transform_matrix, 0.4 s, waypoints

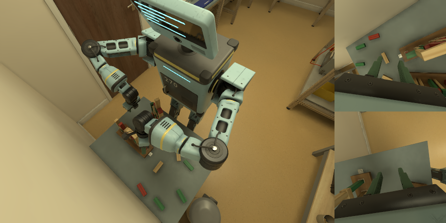R 294 -235 111, 0 -25 -97, -100 -2 0, 44. L 455 62 226, 31 9 -95, -59 -76 -26, 44. Base. Camera 534 324 1009, -36 -34 -87, -65 76 -3
right matrix: 0.017 -1.000 0.001 0.294 -0.969 -0.017 -0.247 -0.235 0.247 0.003 -0.969 0.111; gripper: 0.044
left matrix: 0.745 -0.593 0.305 0.455 -0.643 -0.761 0.090 0.062 0.179 -0.263 -0.948 0.226; gripper: 0.044
base: 0.000 0.000 0.000

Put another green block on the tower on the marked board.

right matrix: 0.017 -1.000 0.001 0.294 -0.969 -0.017 -0.248 -0.235 0.248 0.003 -0.969 0.112
left matrix: 0.911 0.084 0.405 0.470 -0.050 -0.950 0.310 0.176 0.410 -0.302 -0.860 0.183
